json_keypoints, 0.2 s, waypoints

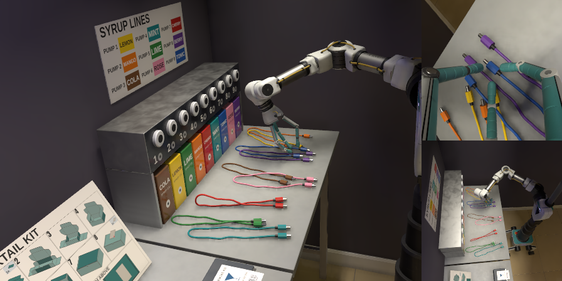R 508 -270 929, -46 -10 -88, 86 18 -47, 31, tips 0 -23 199, 20 11 199, -18 11 200. Base. Camera 143 1255 1681, 40 -82 -41, -91 -39 -10
{"arm": {"points": [562.9, -257.9, 1035.0, 485.5, -274.6, 941.3, 529.6, -265.3, 917.1], "thumb": [0.0, -22.5, 199.3], "index": [19.5, 11.1, 199.3], "middle": [-18.0, 10.6, 199.5]}, "base": [0.0, 0.0, 0.000]}

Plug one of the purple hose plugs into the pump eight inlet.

{"arm": {"points": [563.8, -258.0, 1036.6, 489.3, -274.0, 941.3, 527.1, -266.0, 920.5], "thumb": [0.0, -20.5, 199.3], "index": [18.5, 10.1, 199.3], "middle": [-18.0, 9.6, 199.6]}, "base": [-0.1, 0.0, 0.000]}
